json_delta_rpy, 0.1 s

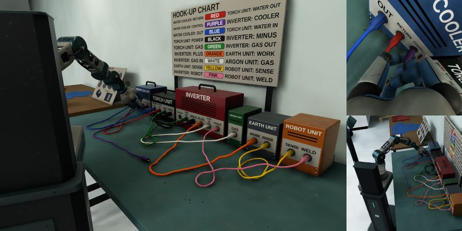R 668 -391 58, 26 -62 -74, -92 -38 0, 4, tips 0 -8 157, -12 0 128, 0 16 157, 23 0 97. Base. Camera -663 -191 391, 92 -28 -28, -30 -95 -2

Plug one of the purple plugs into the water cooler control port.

{"arm": {"position": {"x": -0.3, "y": -2.4, "z": 0.0}, "grip": 0.00, "thumb": {"thumb_x": 0.0, "thumb_y": -6.6, "thumb_z": 2.7}}, "base": {"forward": 0.0, "left": 0.0, "turn_left": 0.1}}
